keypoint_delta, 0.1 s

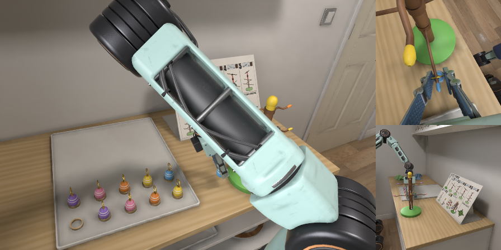R 154 597 627, 39 91 11, 29 -1 -96, 28. Base. Camera 1424, 4 57 82, 100 -7 0

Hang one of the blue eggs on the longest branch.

R500500500495500516505500485 B500500500
